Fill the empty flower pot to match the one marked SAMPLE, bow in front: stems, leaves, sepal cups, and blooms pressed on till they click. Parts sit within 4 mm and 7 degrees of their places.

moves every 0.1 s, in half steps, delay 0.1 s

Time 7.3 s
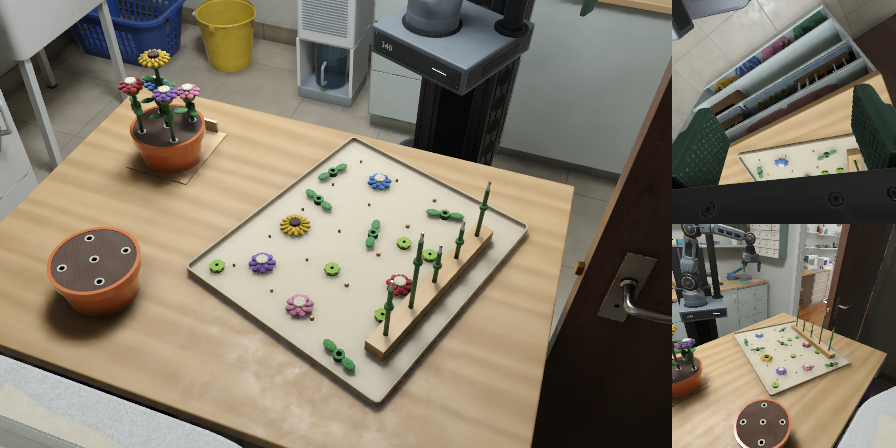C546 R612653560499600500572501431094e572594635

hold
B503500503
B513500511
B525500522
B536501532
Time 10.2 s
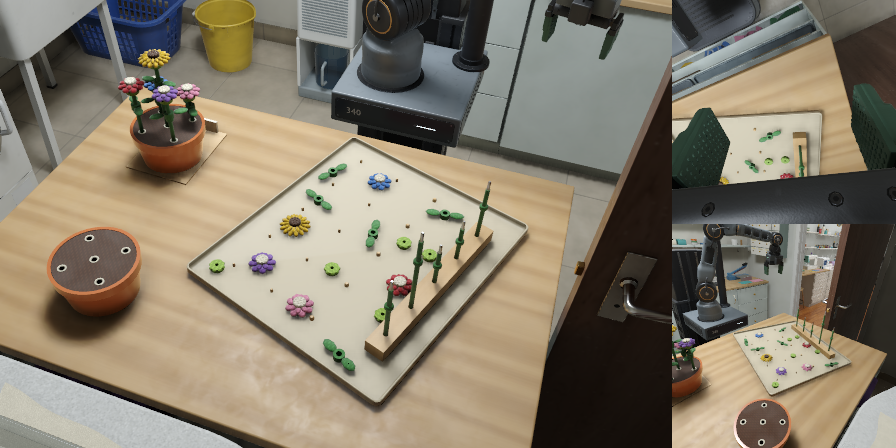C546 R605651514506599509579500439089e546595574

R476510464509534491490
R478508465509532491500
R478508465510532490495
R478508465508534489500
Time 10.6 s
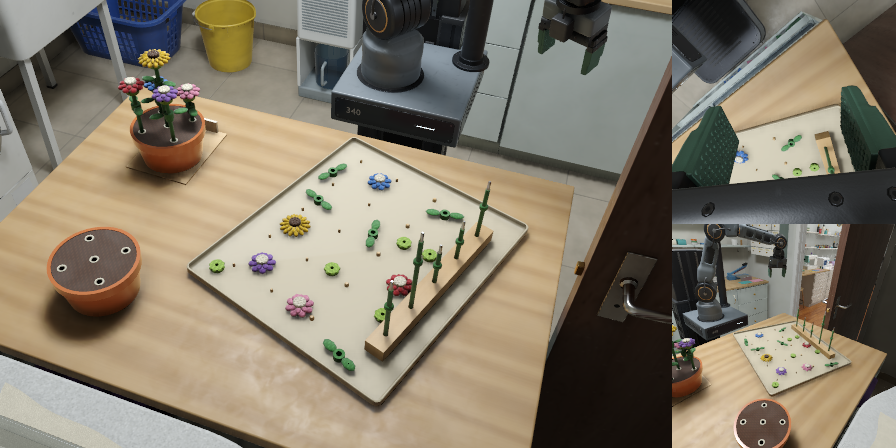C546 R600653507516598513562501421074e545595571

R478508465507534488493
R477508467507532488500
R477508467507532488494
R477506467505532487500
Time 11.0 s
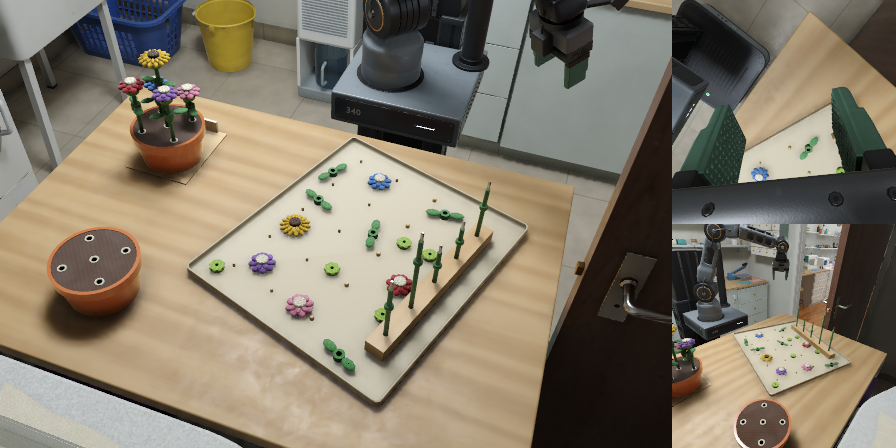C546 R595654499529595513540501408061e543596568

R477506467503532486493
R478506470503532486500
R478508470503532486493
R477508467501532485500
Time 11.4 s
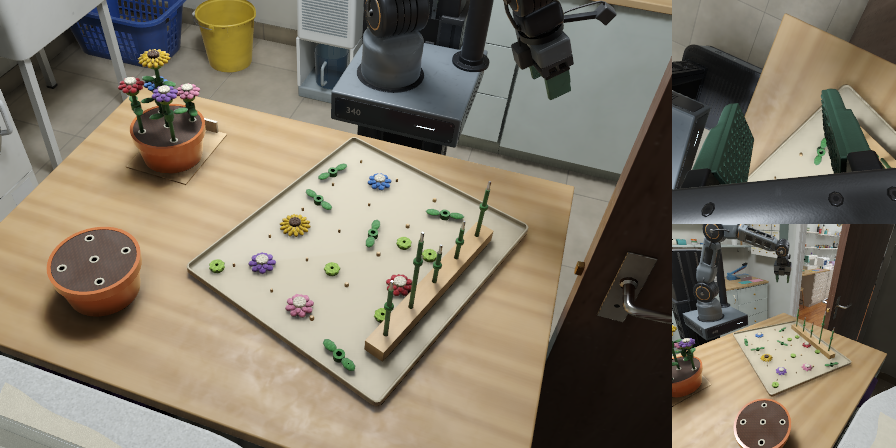C546 R590656492541591507516500401047e541596567

R477506467501532485490
R476506469500532487500
R476508469499534486493
R476508469499534486500
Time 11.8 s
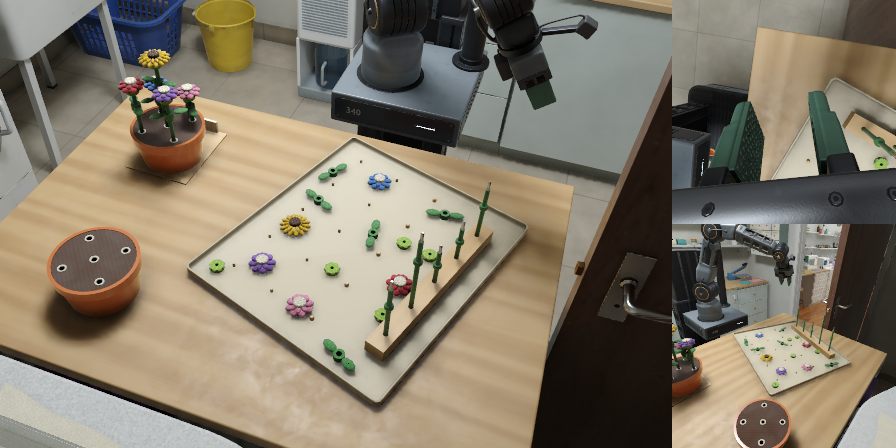C546 R586657486551586498494500400032e539596567

R474508468497532485500
R475508466496532486500
R475508466496532486500
R474508465494532485500
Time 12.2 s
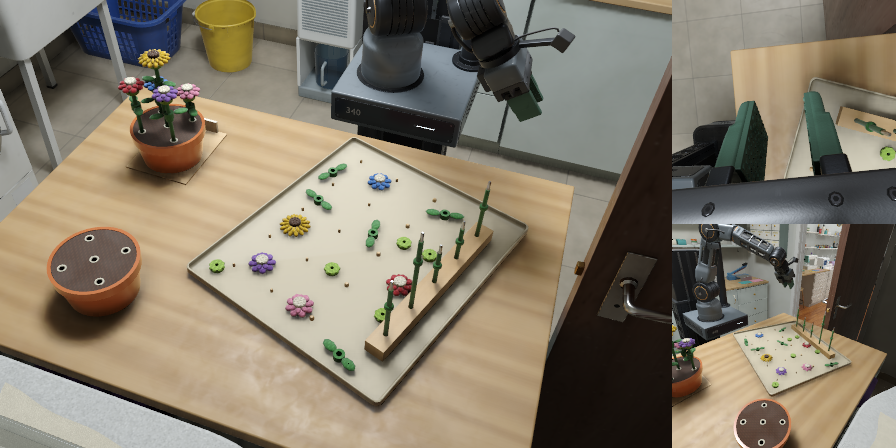C546 R580659478558579480467501406031e537595568

R472510464493532487500
R472510464493532487500
R470510463492534486500
R467512459491534488500
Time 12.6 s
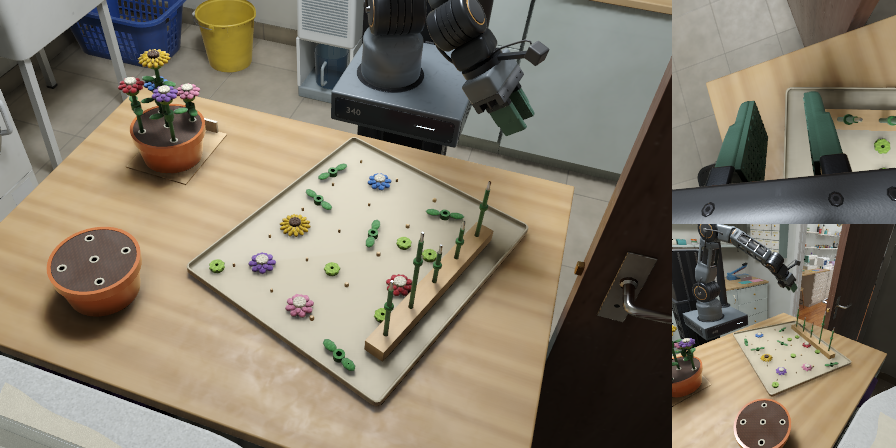C546 R573662470559571461445501417031e535595568

R467512457490532490500
R467518457491530491500
R466522458493528492500
R473526467496518495500
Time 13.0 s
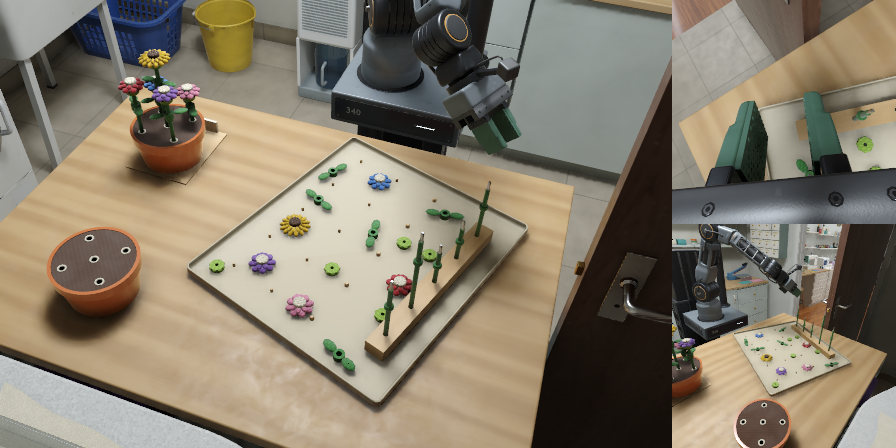C546 R566665460553564444427501432031e535596564

R481528476498508499500
R490522485
R496514495
hold
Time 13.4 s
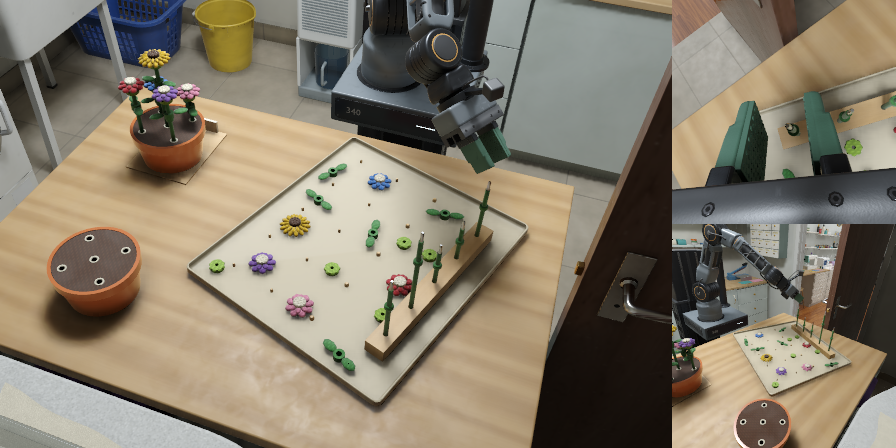C546 R563670457551563442425500434031e534598560

R500502500500502500500
hold
hold
hold
R501520503
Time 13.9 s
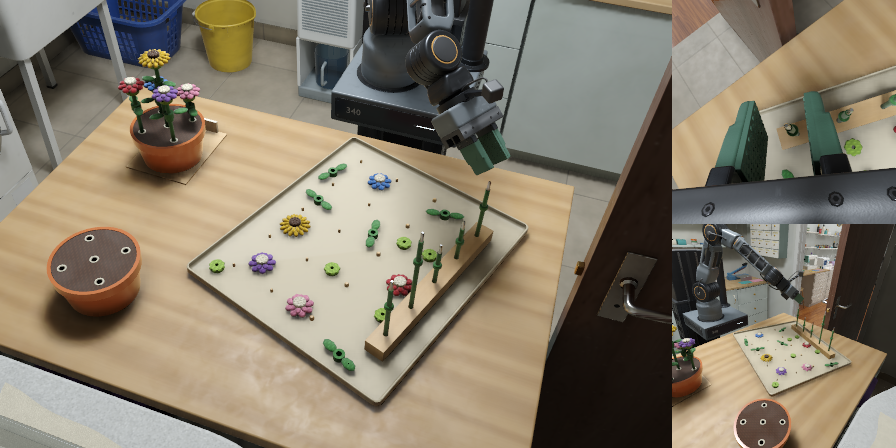C546 R563671457551563441424500435031e534598560

R503542504
R504554502
R502556501
R501558503
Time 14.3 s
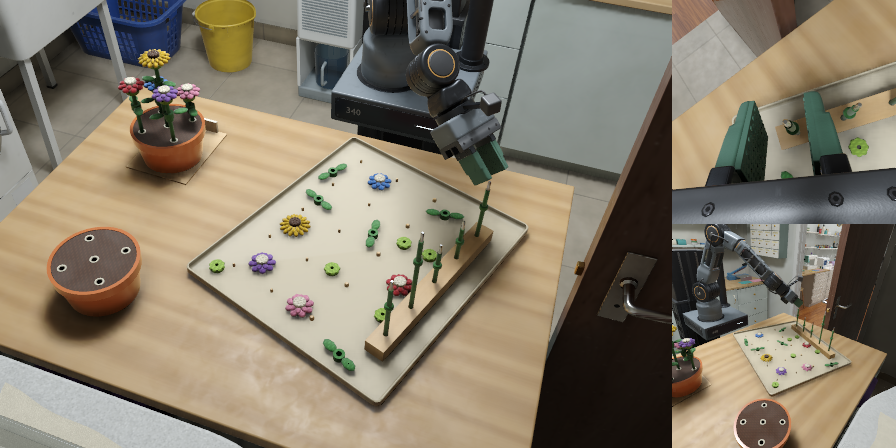C546 R564680457551563441424500435031e535600555

R500558500
R500558500
R500558500
R499552502
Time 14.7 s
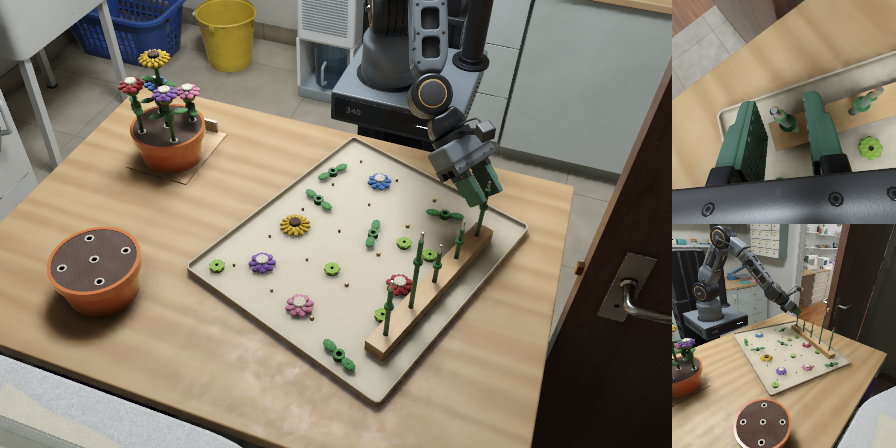C546 R564693457551563441424500435031e535604548

R499544502
R500534500
R500524500
R500512500
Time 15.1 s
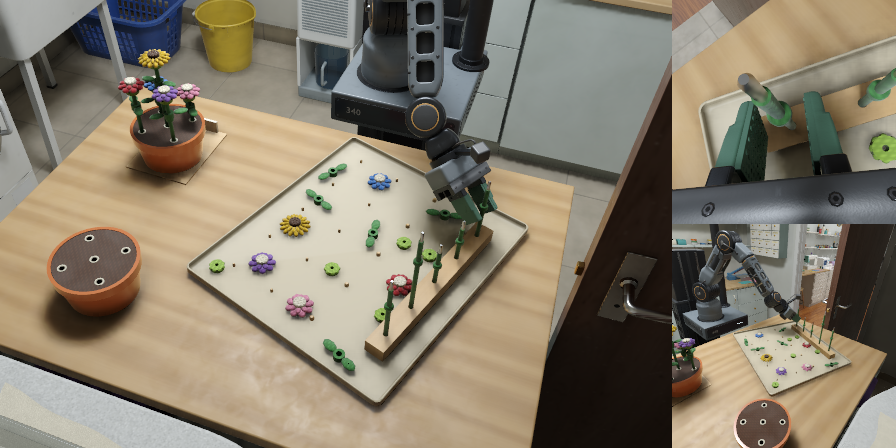C546 R564701457551563441424500435031e536607544

hold
hold
R498500499500498500469
hold
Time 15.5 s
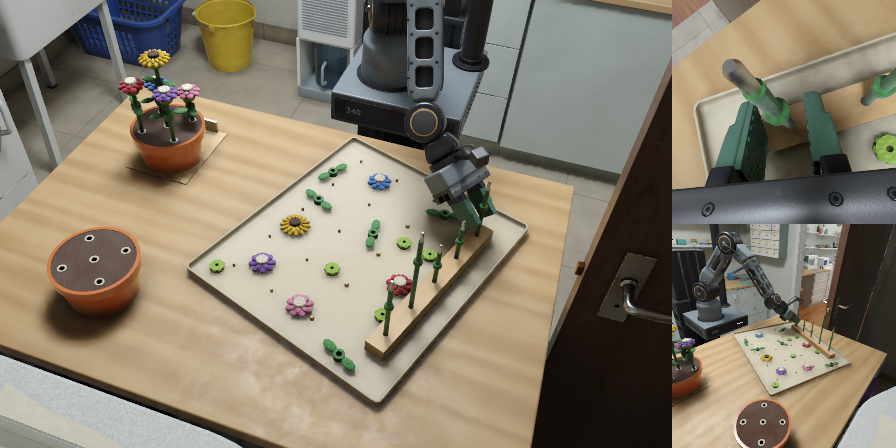C546 R564702457551563441425500434031e535607543

hold
hold
hold
hold
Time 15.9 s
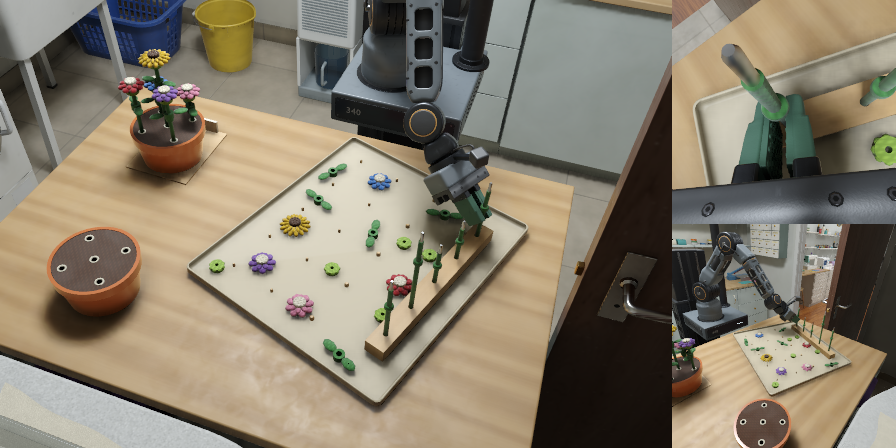C546 R564703457551563442425500434007e535607543

hold
hold
R500474500
R496448500500502500500
R465438497499510502500
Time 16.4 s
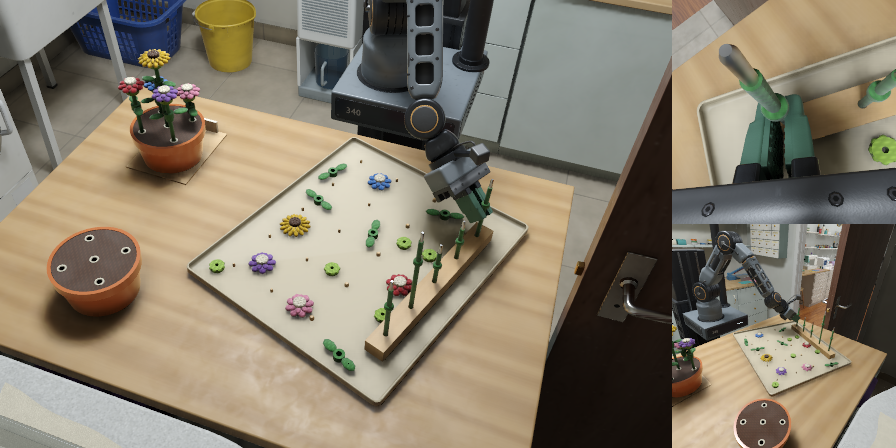C546 R564699457551563442425500434006e535607544

R431444489499518502500
R407460486500522500500
R393476483500526500500
R389486482498528499500
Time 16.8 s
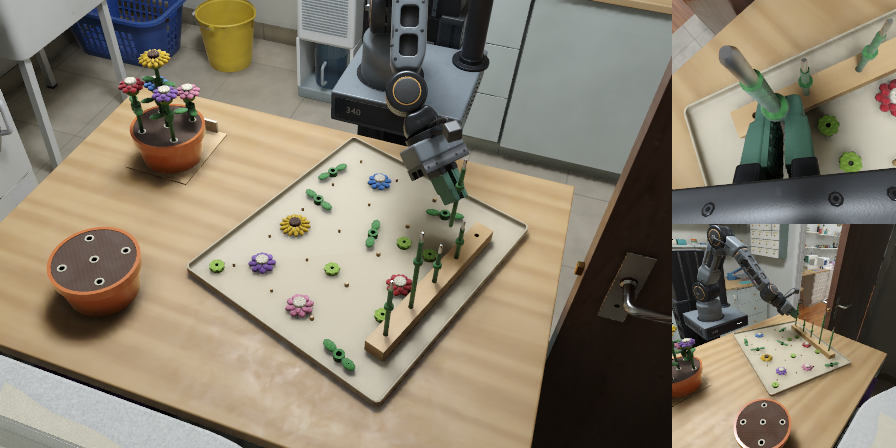C546 R544688455541563434415500448006e530601552

R388486484498530499500
R388486484500530500500
R388488484500530500500
R388490484500530500500
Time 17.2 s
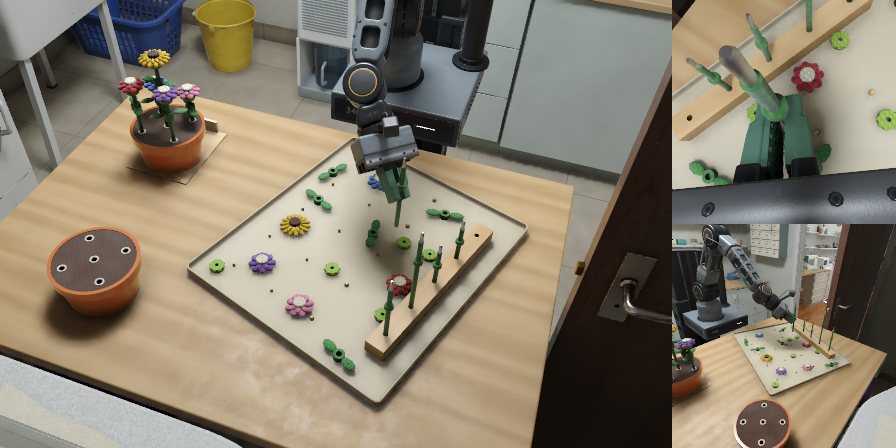C546 R520685451525563426405500468006e524602553

R388488484499530502500
R388488484499530502500
R388488484500530500500
R387488481498530499500
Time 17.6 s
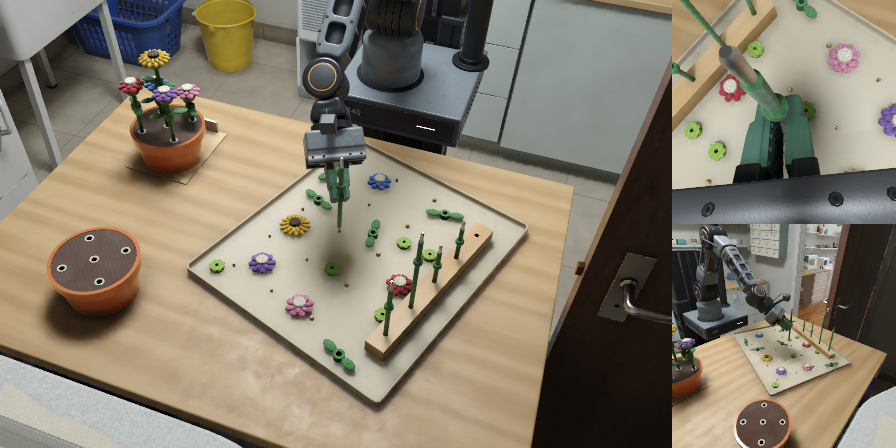C546 R495683448508562422401500490006e518603552

R386488483497528501500
R388488484499526502500
R390486485499526502500
R395488484500524500500
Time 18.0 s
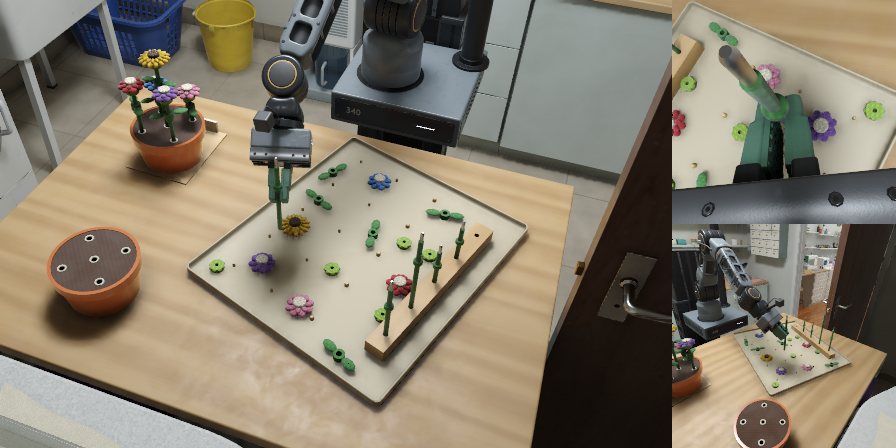C546 R470680445492562422400500510006e510608548

R404490484500522500500
R424492488499516502500
R449492493499510502500
R471494495498506499500
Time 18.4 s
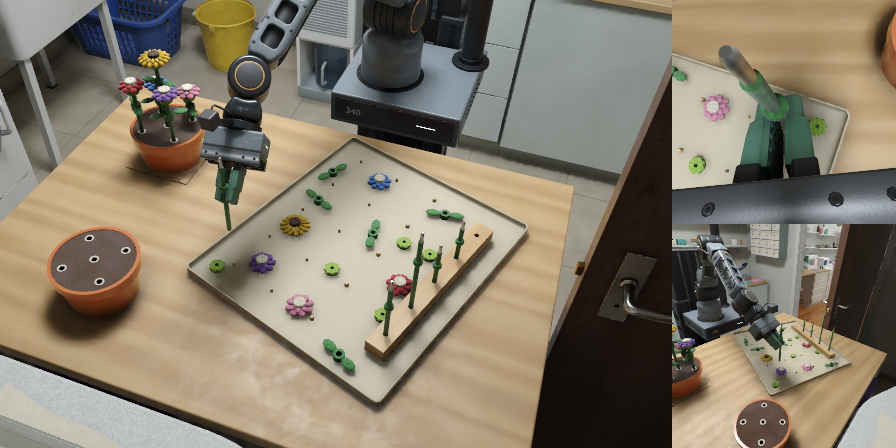C546 R453678442483562423402500522006e504612545

R486498497498504499500
R494500499
hold
hold
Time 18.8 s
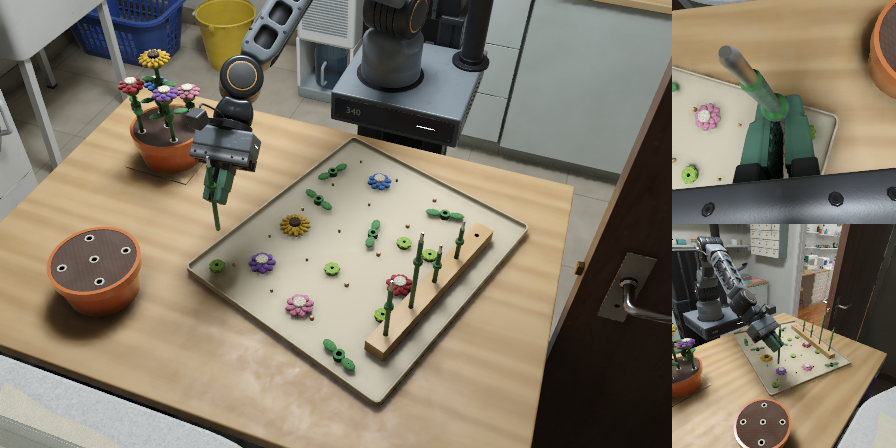C546 R451678442481561423403500524006e504613545

hold
R488482498502502501500
R469468494502506501500
R436478492500510500500
R408494489498514499500
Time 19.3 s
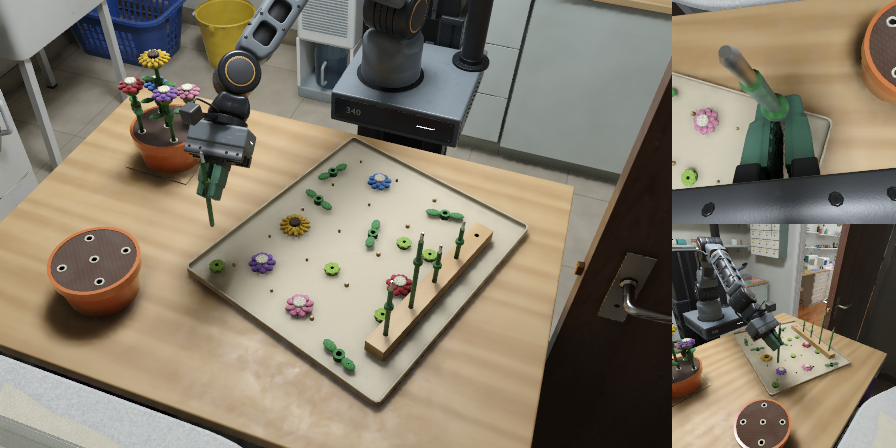C546 R448674441480562424403500526006e503613545

R396504486499516502500
R398506487499516502500
R405506487499516502500
R414510487499514502500
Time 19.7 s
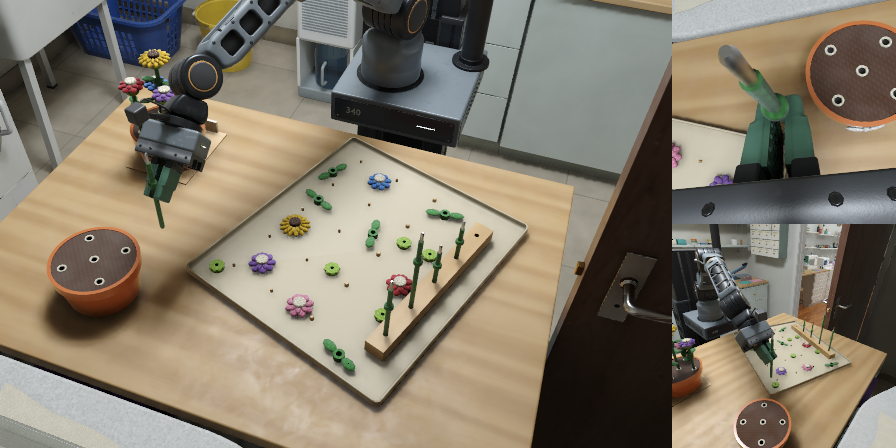C546 R424675439470562427407500538006e491628538

R439518491
R466526495498504499500
R486520497
R494512499
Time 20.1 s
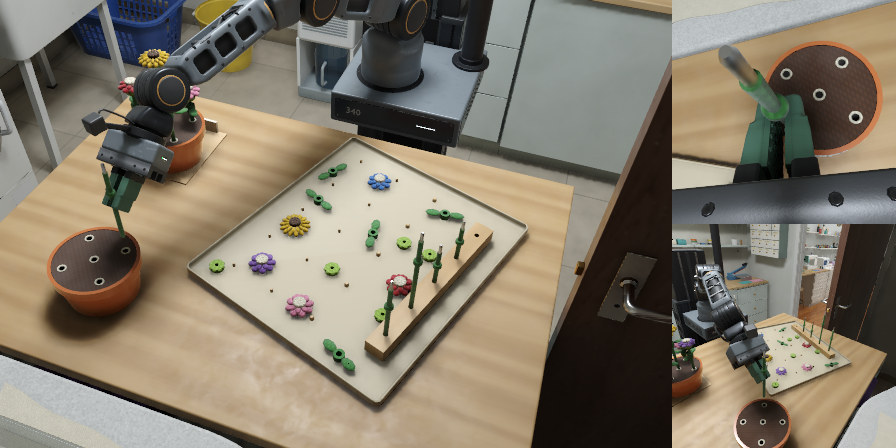C546 R412679437466562429410500543006e485639535

hold
R500502500
hold
hold
hold
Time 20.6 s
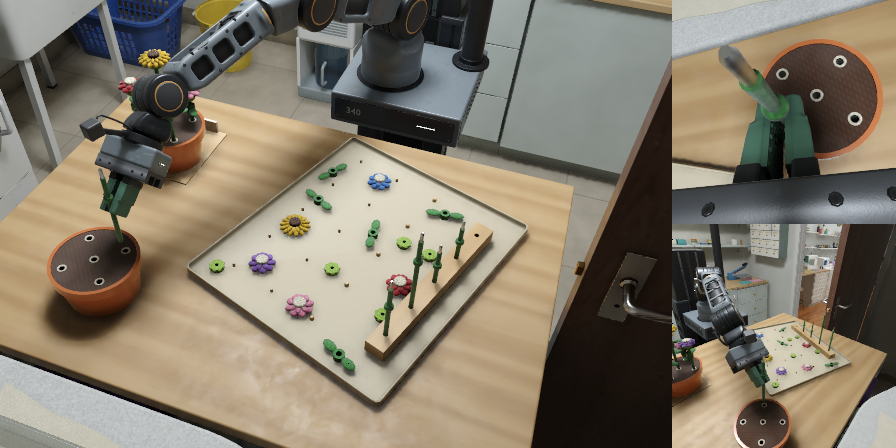C546 R412680437466561429410500543006e485639535

R503510499
R504518500
R503522499
R500522500
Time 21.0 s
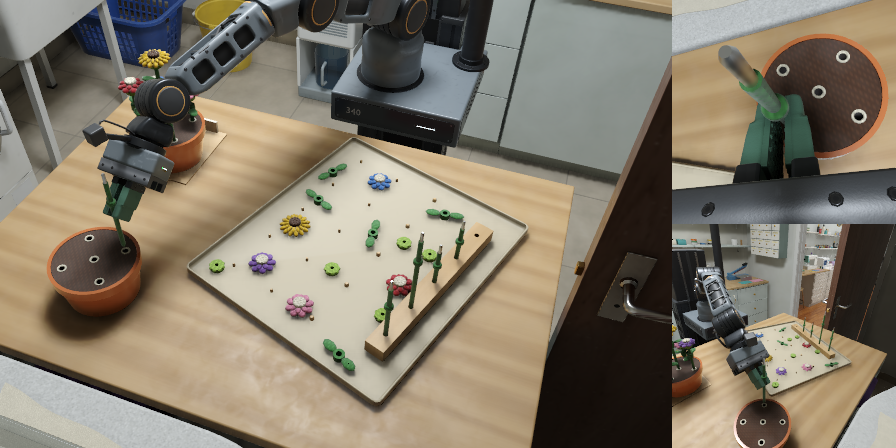C546 R412683437466561429410500543006e485639535

R500522500
R500518500
hold
hold
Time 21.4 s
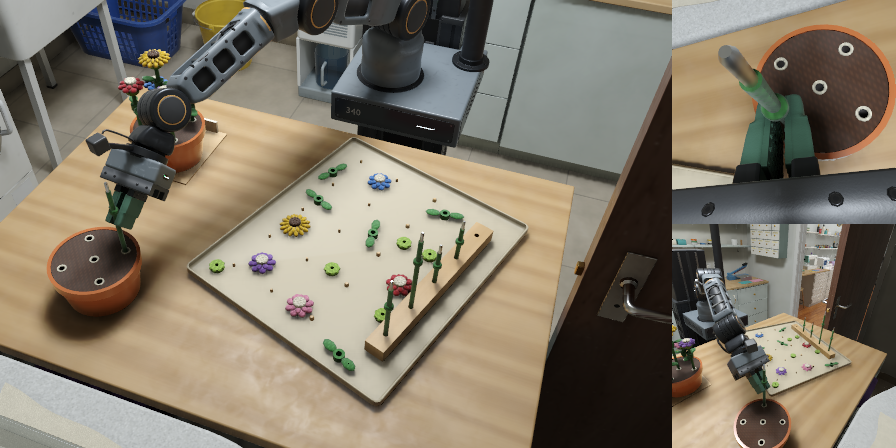C546 R412687437466561429410500543006e485640535

hold
hold
R500516500
R500532500
R500536500
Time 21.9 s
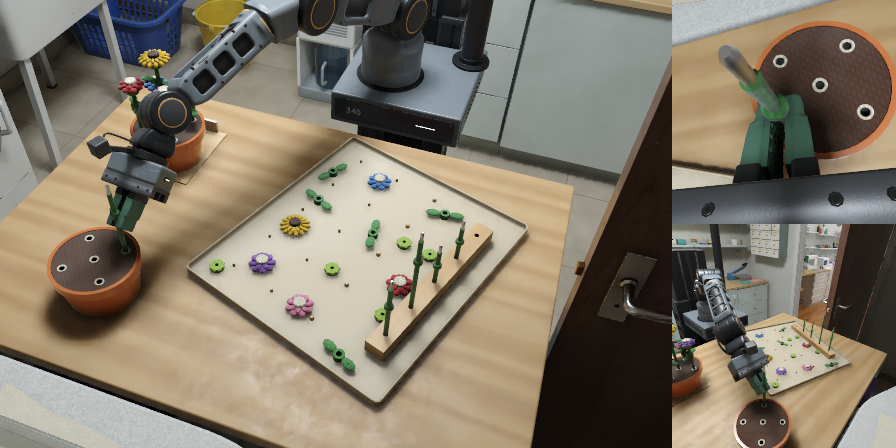C546 R413691437466561429410500543006e485642534

R500530500
R500526500
R500520500
R500508500
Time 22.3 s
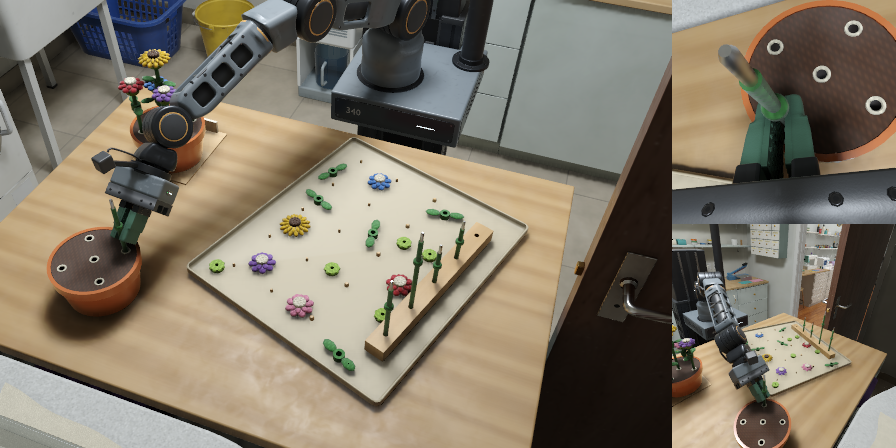C546 R412696437466561429410500543006e484644534

hold
hold
R503500506
R507500513500502500500
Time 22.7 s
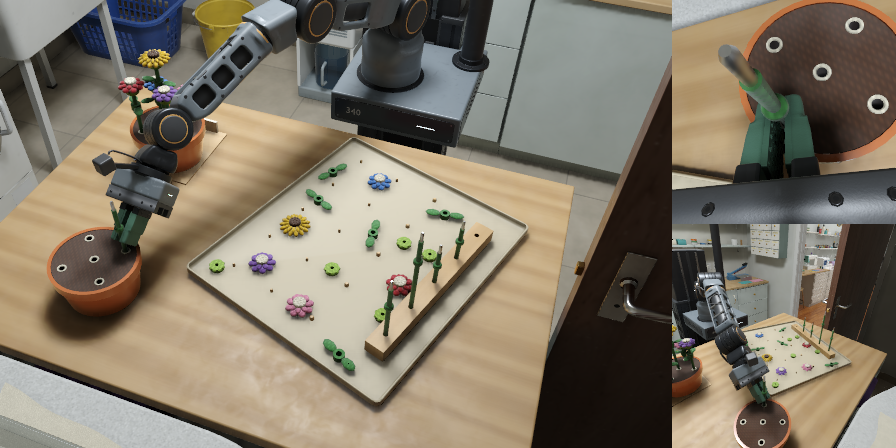C546 R413696437466561428410500543006e484643534

R508498518
R512500525
R512500525503500499500
R508500523
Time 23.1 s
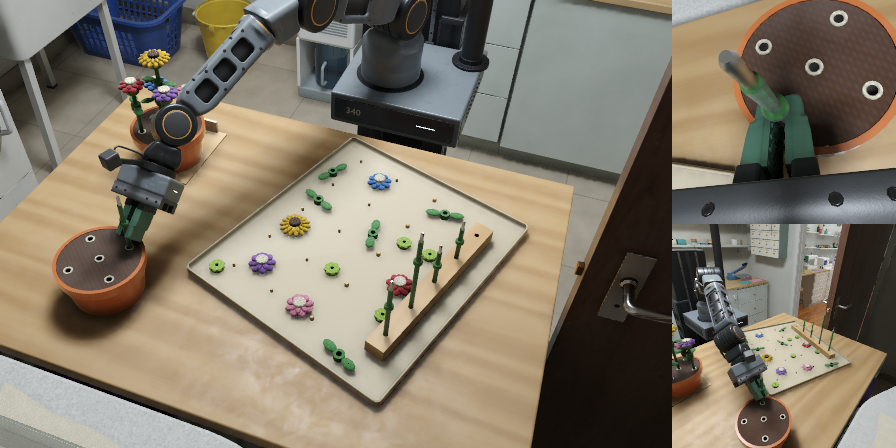C546 R415696440465561429410500544006e486638536

R505500516
R503502511
hold
hold
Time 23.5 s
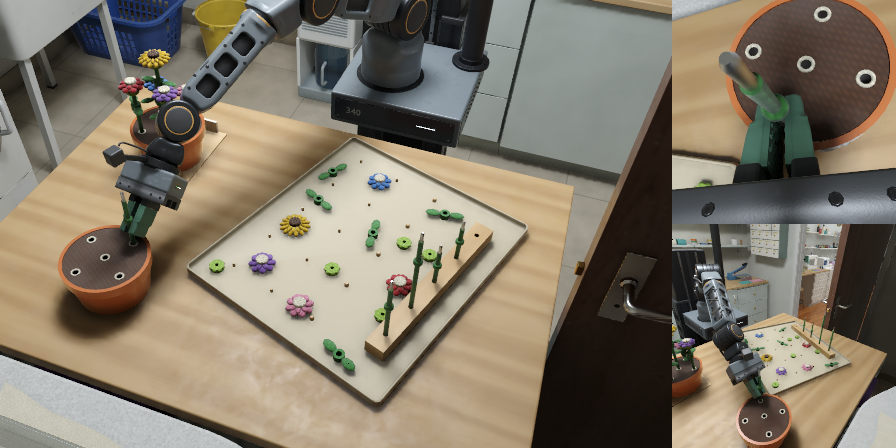C546 R415696442465561429410500543006e486636536

R507502517
R510502528503502499500
R512502536
R513502534
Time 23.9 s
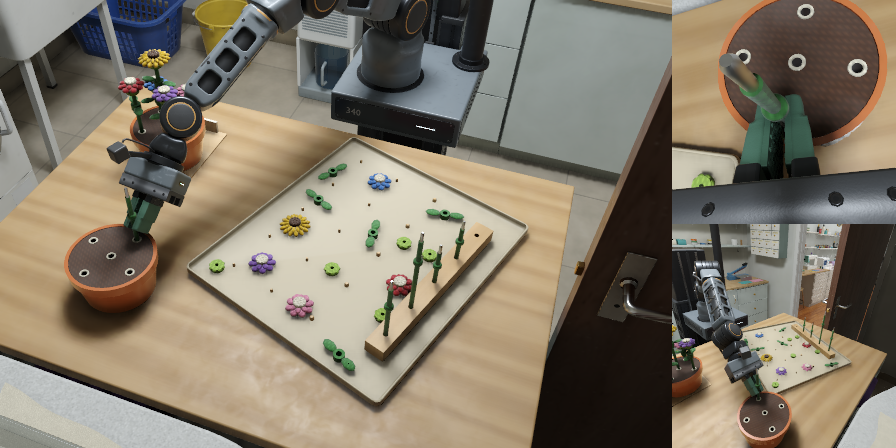C546 R417696445465561429410500544006e487632538

R513502534500502500500
R514502533
R514500533
R514502533
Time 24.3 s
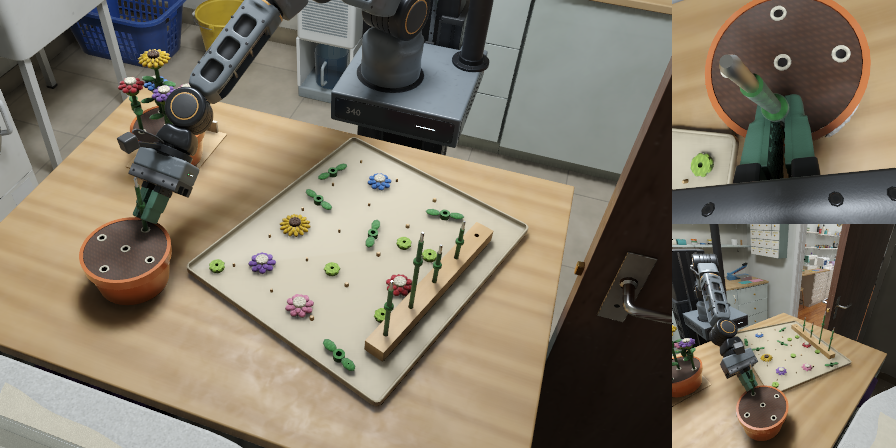C546 R419696451464561429411500545006e489626542

R515502531503502499500
R513502530
R515502531
R516502529
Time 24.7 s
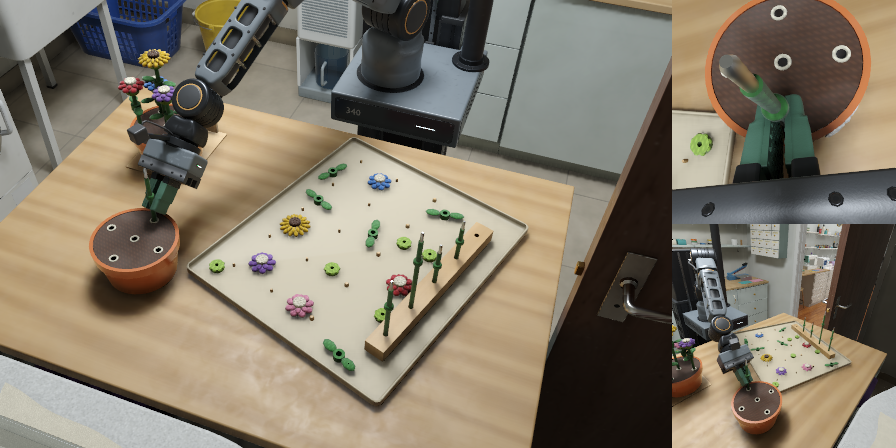C546 R422696457464561430411500546006e491622545

R518502530
R519502531
R519502531
R519502531500502500500
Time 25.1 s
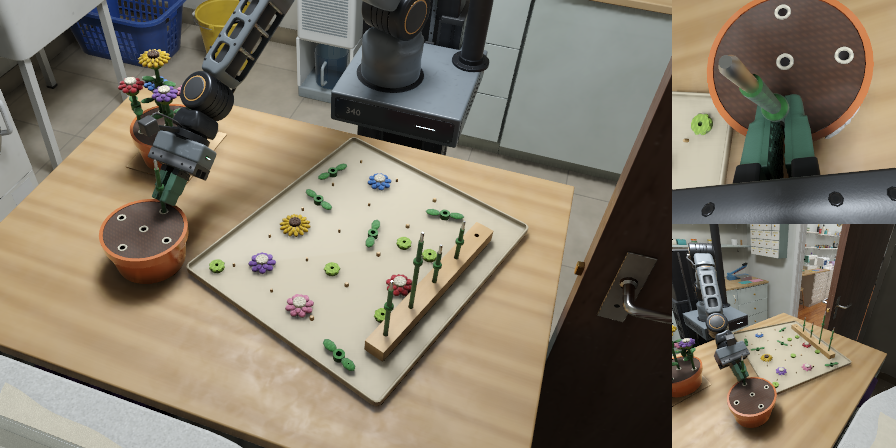C546 R425696462464561430411500546006e493617548

R521502532
R525502534
R528502536
R529502539
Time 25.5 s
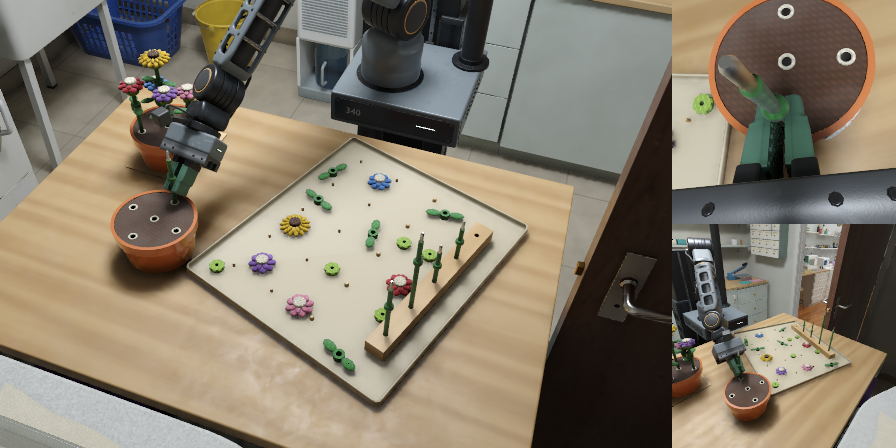C546 R430696468463561430412500547006e496613551

R531502540
R533502539
R534502537
R531502535
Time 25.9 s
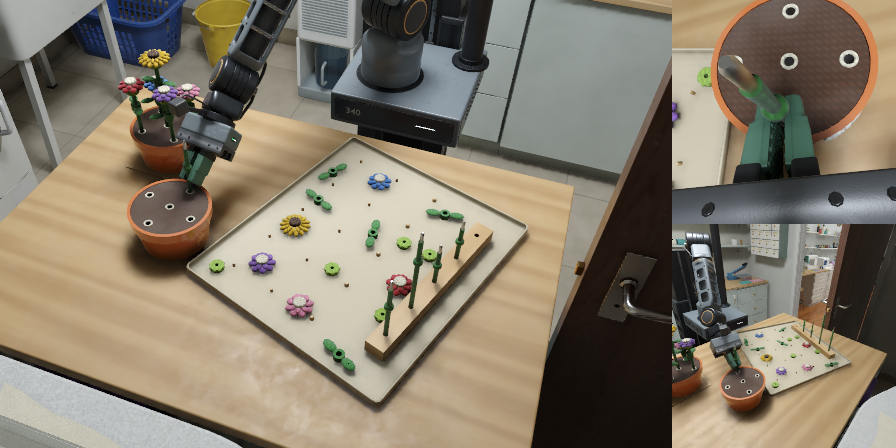C546 R436696476462561430412500547006e499608555

R526502528
R520502522
R510502510
R502502501
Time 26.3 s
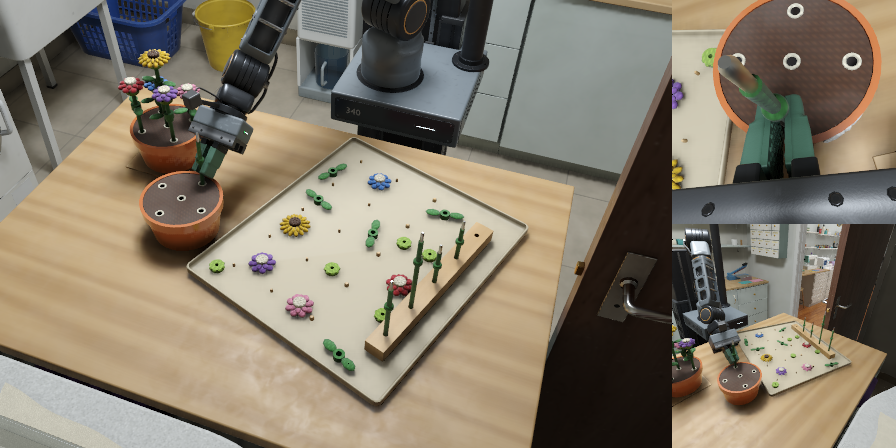C546 R439696479463561430412500547006e501606557

hold
hold
R500480500
R500458500
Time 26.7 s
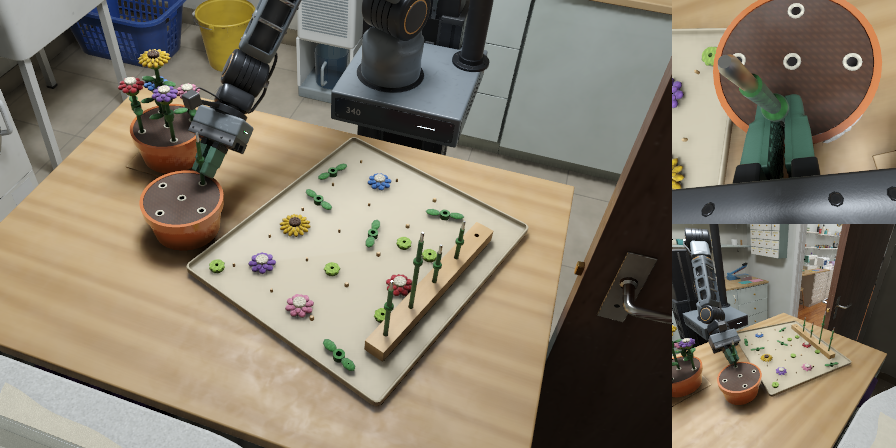C546 R439695479463562431412500547006e502606558

R502438501
R500442500
R491448488
R480454473
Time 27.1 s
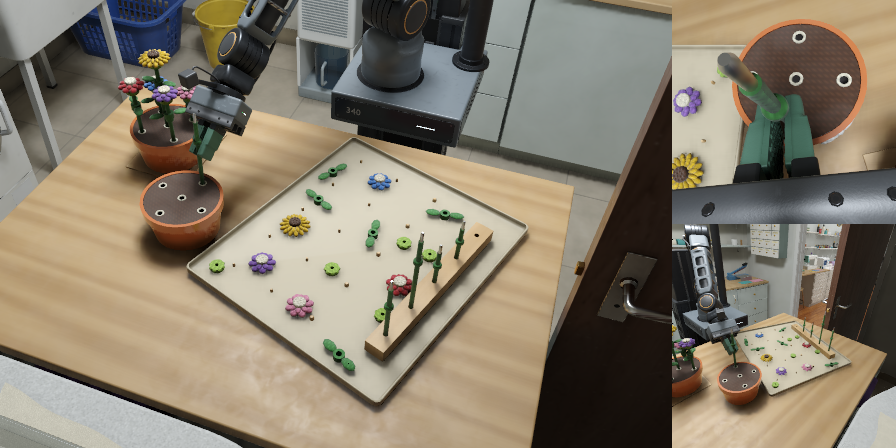C546 R438683478463561430411500546006e506602562

R462470452
R445486434500498500500
R441496429
R448500437
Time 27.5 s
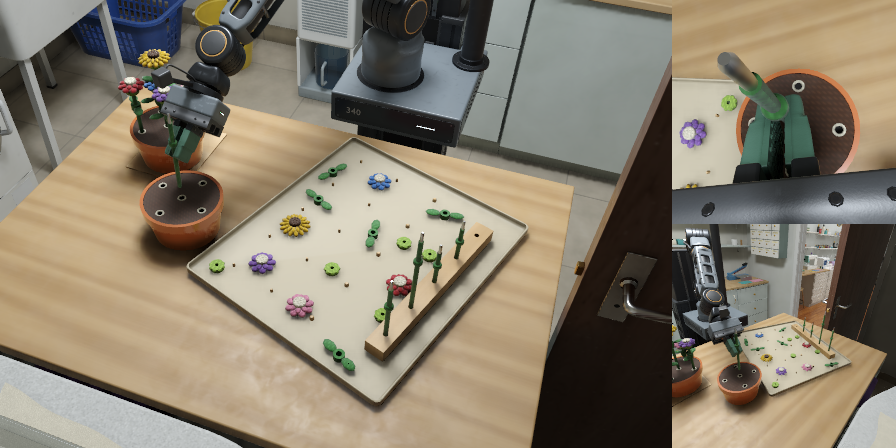C546 R428679466464562430411500546006e499609554

R466510454
R480522473
R492520486
R496512495
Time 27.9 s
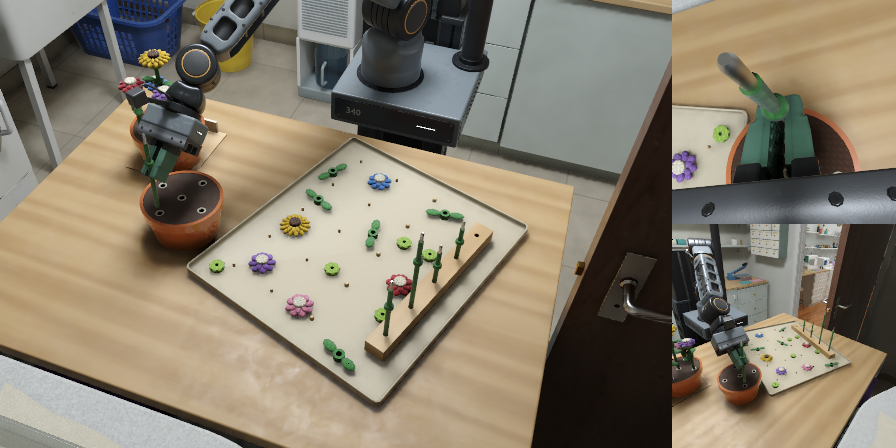C546 R423682459464561430411500546006e494615549

hold
R500504500
hold
hold
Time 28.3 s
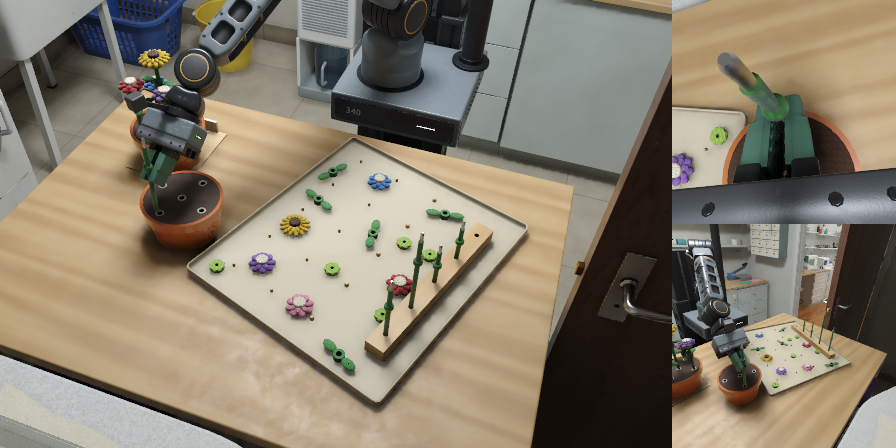C546 R422683459464561430411500546006e494616549

hold
R501504503504504497500
R503506504506506497500
R503508504
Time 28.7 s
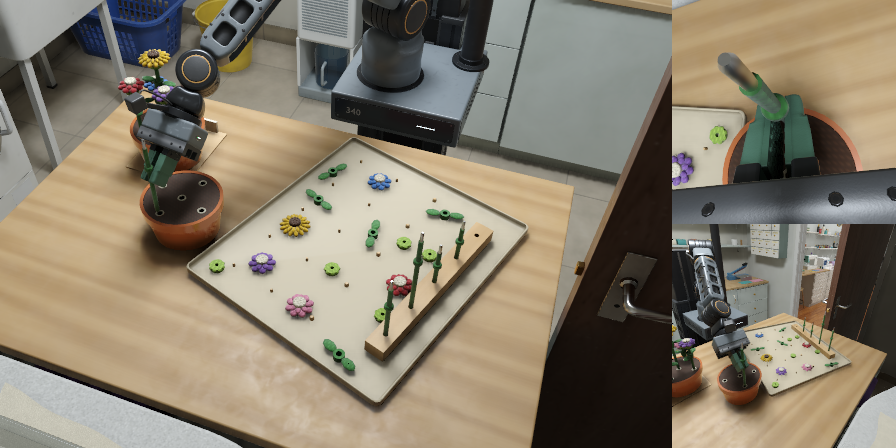C546 R423684459463564432412500548006e494616548

R501508503503502499500
R499512502
R500514500
hold
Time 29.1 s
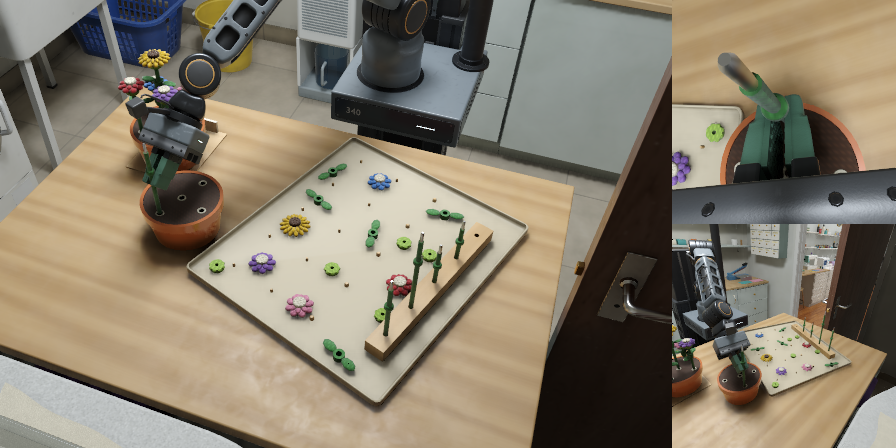C546 R423686459463564433413500549006e494616548

hold
R499500502
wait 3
R500514500
R500526500
